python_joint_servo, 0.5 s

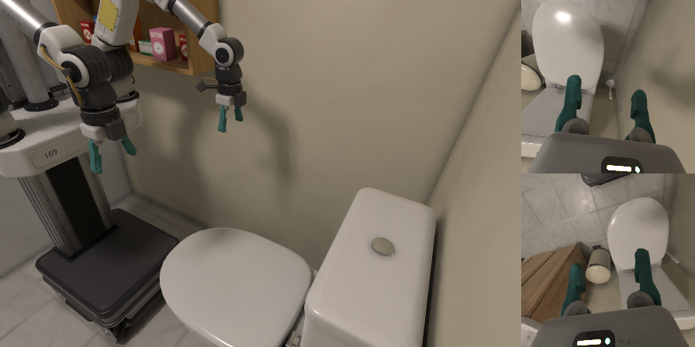R joints -18 8 -3 119 0 53 15, 392 -90 885, 0 0 -100, 0 100 0, 72. L joints 8 23 -1 103 0 54 -9, 468 239 861, 0 0 -100, 0 100 0, 72. Torso joints 529. Camera 927 -397 1228, -40 72 -57, 86 50 3
right.servo_j([-0.317, 0.142, -0.058, 2.079, 0.009, 0.921, 0.255])
right.gripper.move(0.072)
left.servo_j([0.134, 0.408, -0.016, 1.797, 0.008, 0.936, -0.153])
left.gripper.move(0.072)
torso.move(0.529)

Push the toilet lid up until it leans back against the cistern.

right.servo_j([-0.323, 0.138, -0.062, 2.077, 0.009, 0.927, 0.256])
left.servo_j([0.138, 0.404, -0.013, 1.798, 0.007, 0.940, -0.154])
torso.move(0.475)
